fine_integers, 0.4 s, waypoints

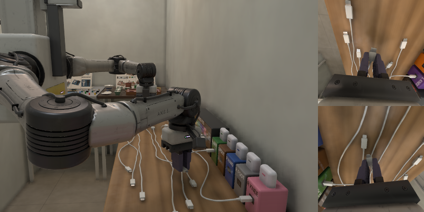R 502 -309 39, 0 0 -100, -91 -42 0, 12. L 426 257 81, 1 5 -100, 99 -11 0, 15. Base. Camera 392 -935 333, 8 98 -21, 100 -8 1
50199,-30865,3903,26397,-16962,14,1179,42605,25675,8051,-23134,-20738,-649,1479,0,0,0

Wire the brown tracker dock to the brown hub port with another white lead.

50466,-30153,8303,29393,-10935,-68,0,46352,13446,9123,-27283,-14966,-750,0,-3,8,0
